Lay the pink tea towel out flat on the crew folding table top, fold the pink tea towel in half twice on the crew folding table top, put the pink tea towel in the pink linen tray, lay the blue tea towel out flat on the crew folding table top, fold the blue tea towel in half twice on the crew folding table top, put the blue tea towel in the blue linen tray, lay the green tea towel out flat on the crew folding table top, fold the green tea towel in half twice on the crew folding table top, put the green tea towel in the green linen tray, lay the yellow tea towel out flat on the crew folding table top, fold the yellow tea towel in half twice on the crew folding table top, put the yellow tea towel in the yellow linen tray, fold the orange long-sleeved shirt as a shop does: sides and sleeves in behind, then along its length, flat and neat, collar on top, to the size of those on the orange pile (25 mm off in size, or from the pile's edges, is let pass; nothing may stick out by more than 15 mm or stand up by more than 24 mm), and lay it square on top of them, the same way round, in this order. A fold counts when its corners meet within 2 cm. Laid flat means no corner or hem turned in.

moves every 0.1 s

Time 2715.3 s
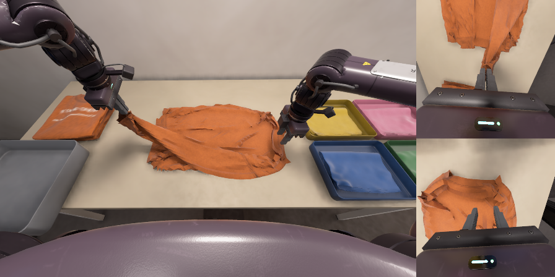C555 R572620338500600502500502400036e613531281 L430587343500598517500517402003e382516272 E500555

R500481509504500500500 L519488491e517477504
R499480509504500500500 L521487489e517479505
R498480509503500500500 L521489490e516483507
R498482508503500500500e500492495 L518491492e516486508
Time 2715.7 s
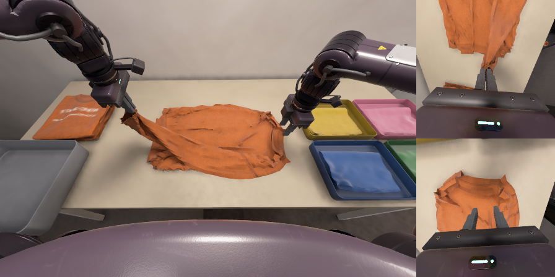C555 R572611343500600507500507400036e612528280 L440581339499598518500518402003e386509273 E500555

R498487506e500491495 L512494495e514487507
R499493502e501494495 L506497497e513488505
R499498500 L501499498e511490504
L499500498
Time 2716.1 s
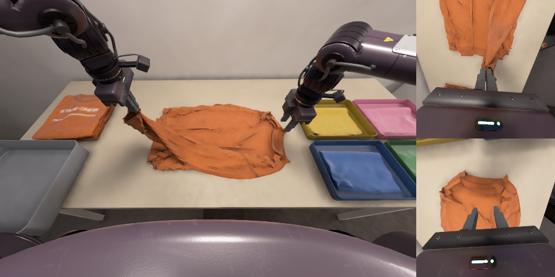C555 R572608344500600508500508400036e612525280 L443580338500598517500517402003e388506273 E500555

hold
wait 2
B500499500
B498493500
B494481500
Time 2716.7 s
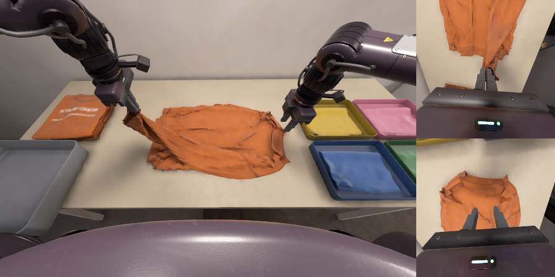C555 R572608344500600508500508400036e612525279 L443580338500598517500517402003e389506272 E500555

B490469500
B487459500
L502499498 B484451500
B483446500
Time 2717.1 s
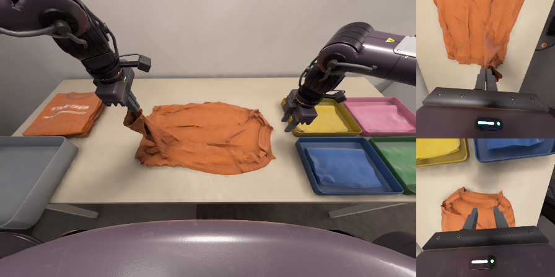C555 R573608344500600508500508400036e612525279 L443579338500598517500517402003e389506273 E500555

R497500500 B483445500
B483448500
B484453501
B487459501
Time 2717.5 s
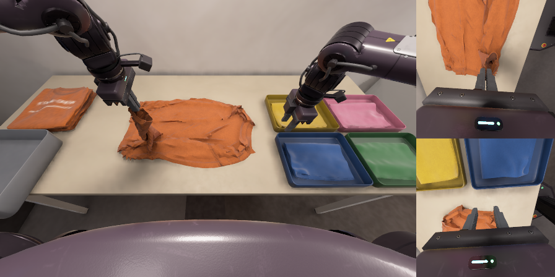C555 R575607344501600508501508400036e616525279 L445580339500598517500517402003e394505274 E500555

B490468500
B494479499
hold
R486495499501500498500
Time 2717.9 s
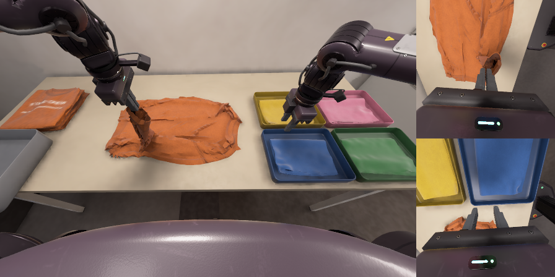C555 R571608344499600508500508400036e609524280 L442579338499598517500517402003e386505272 E500555

hold
R501500498
hold
hold
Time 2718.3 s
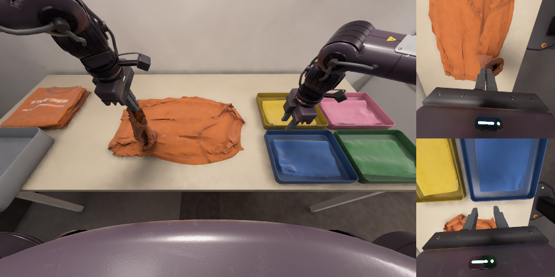C555 R573607344500600509500509400036e613524279 L444579338500598518500518402003e390505273 E500555

hold
hold
hold
hold
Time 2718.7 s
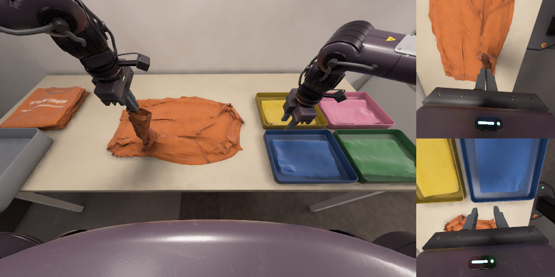C555 R573607344500600509500509400036e613524279 L443579338500598517500517402003e389505272 E500555

hold
hold
R499497499e503499498 L499498499e507493505
R498491499e503493498 L498492499e507487505
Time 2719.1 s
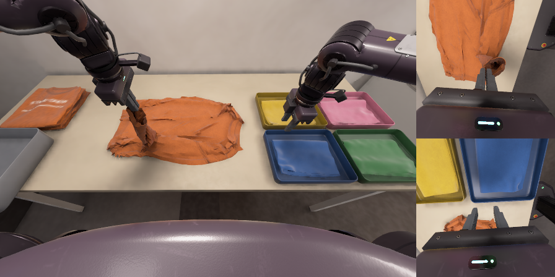C555 R573607344500600509500509400036e612524279 L443579338500598517500517402003e389505272 E500555

R498485499e503488498 L498486498e507481505
R499481498e503484498 L498481498e507477506
R499477499e503481497 L498477499e507474506
R499474499e502479497 L499474499e508473505
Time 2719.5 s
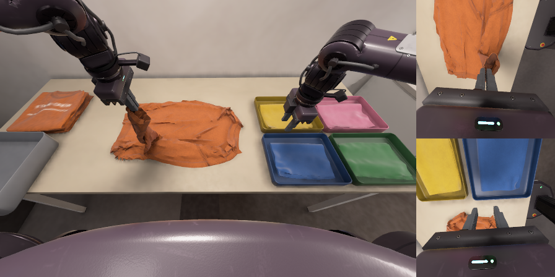C555 R573607344500600509500509400036e613524279 L443579338500598517500517402003e389505272 E500555

R498476499e502480497 L499476499e508474505
R498478499e502482498 L499478499e508475505
R499480499e503483498 L498481499e507476506
R499480499e503482497 L498481499e507475506
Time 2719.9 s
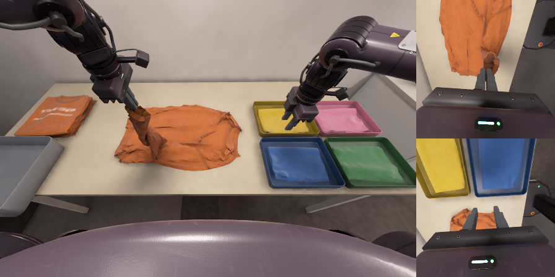C555 R572606344500600509500509400036e612524279 L443577338500598517500517402003e389505272 E500555

R499480499e503482497 L499480499e507475506
R499479499e503482497 L499479499e508475505
R499480499e503483497 L498481499e507476505
R498480499e503483498 L498481498e507476506
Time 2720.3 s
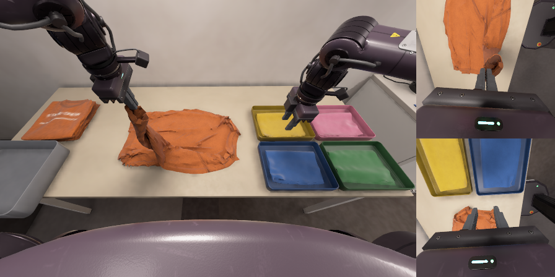C555 R573606344500600509500509400036e612523279 L443577338500598517500517402003e389505272 E500555

R498480499e503482498 L498480498e507475506
R499479498e503481497 L498479499e508474506
R499480498e503481497 L498480499e508475506
R499480499e503482497 L499480499e508475506
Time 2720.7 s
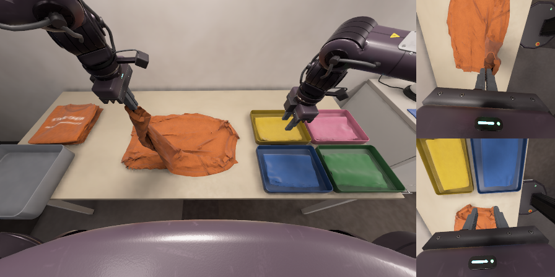C555 R572606344500600509500509400036e612523279 L443577338500598517500517402003e389505272 E500555

R498480499e503483498 L499481499e508476506
R498480499e503483498 L498481499e508476506
R498481499e503483498 L498481499e507476506
R498483499e503483498 L498483498e507476506
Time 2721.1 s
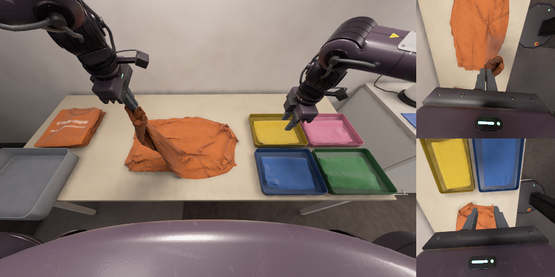C555 R572606344500600509500509400036e612524279 L443578338500598517500517402003e389505272 E500555

R499487499e503485498 L498487498e507478507
R499493498e503492498 L498493499e507485507
hold
hold
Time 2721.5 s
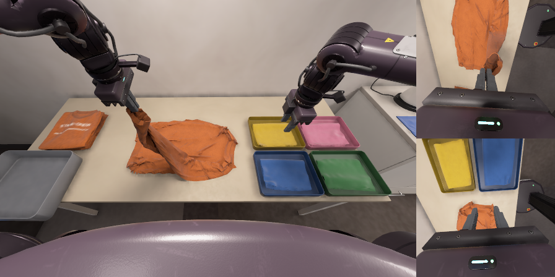C555 R572608344500600509500509400036e612524279 L443579338500598517500517402003e389506273 E500555

hold
hold
R498499499
hold
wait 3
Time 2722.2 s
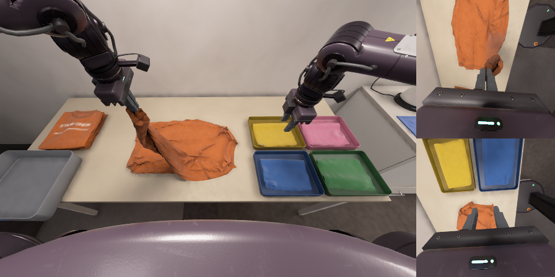C555 R572608344500600509500509400036e612524279 L443579338500598517500517402003e389506272 E500555

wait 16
B499499500
B492492500
B482482499
B471472498
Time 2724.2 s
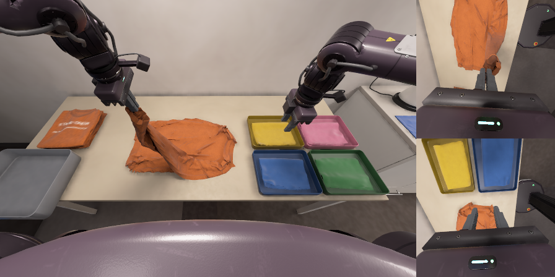C555 R573608343501600509500509400036e614524277 L444580338500599517500517401003e391505270 E500555

B464465498
B460461498
B462462498
B467468499
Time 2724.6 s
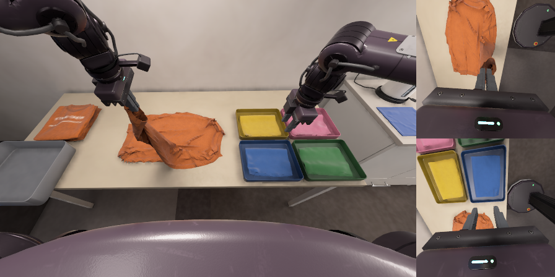C555 R572607344500600509500509400036e611524280 L443579338499598518500518402003e388505274 E500555

B475476499
B486487499
hold
hold
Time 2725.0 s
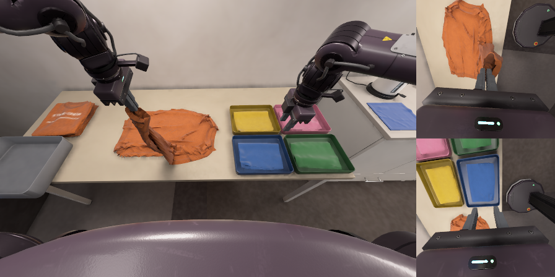C555 R571608345500600509500509400036e610524281 L442579339499598518500518402003e387506274 E500555

hold
hold
hold
hold
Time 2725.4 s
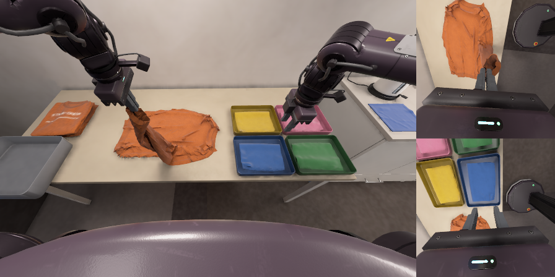C555 R572608344500600509500509400036e612524279 L443579338500598517500517402003e389505272 E500555

hold
hold
hold
R498500499
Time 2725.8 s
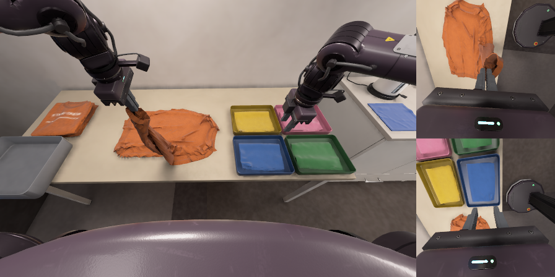C555 R572608344500600509500509400036e612524279 L443579338500598517500517402003e389506272 E500555

hold
R500498498 L500498497
R499491498e503494497 L499491498e508486506
R498483499e503485497 L498483499e508478506
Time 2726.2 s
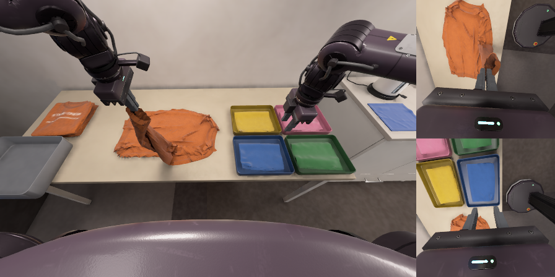C555 R572607344500600509500509400036e612524279 L443579338500598517500517402003e389505272 E500555

R498479499e503481497 L498479499e508474506
R498480498e503483497 L498481498e508476507
R498485499e503487498 L498486498e508479507
R499494499e503495498 L498494499
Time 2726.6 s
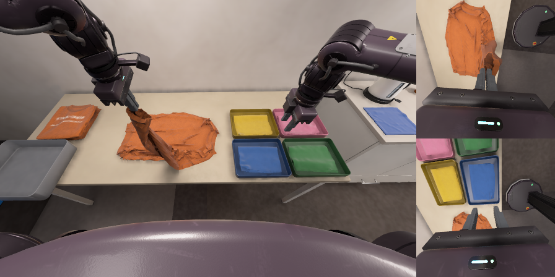C555 R572607344500600509500509400036e612524279 L443579338500598517500517402003e389505272 E500555

R499499499
hold
hold
hold
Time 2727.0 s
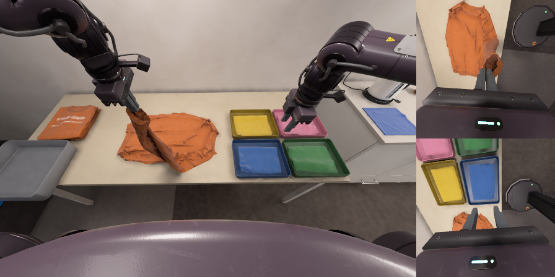C555 R572608344500600509500509400036e612524279 L443579338500598517500517402003e389505272 E500555

hold
hold
L498497499501500500500
L498492499503500500500
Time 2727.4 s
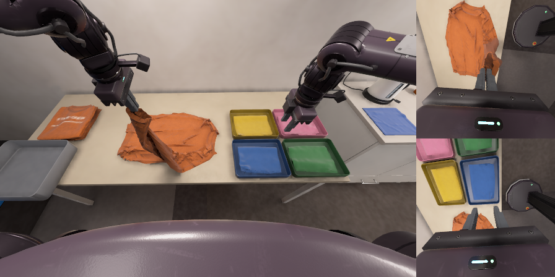C555 R572607344500600509500509400036e612524279 L443579338500598518500518402003e389505272 E500555

L499485500506500500500
L499480501508500500500
L498477500509500500500
L497477500509500499500
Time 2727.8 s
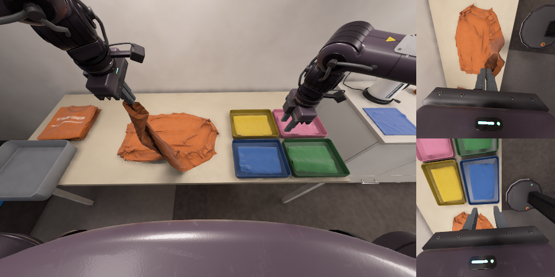C555 R572608344500600509500509400036e612524279 L443571339499596528500528404003e386505268 E500555

L497482500506500499500
L498490500503499500500
L499496500
L499499499501500500500
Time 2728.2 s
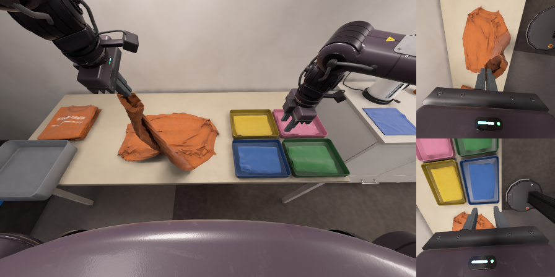C555 R572607344500600509500509400036e612524279 L443565339500594534501534406003e386505266 E500555

hold
hold
hold
hold
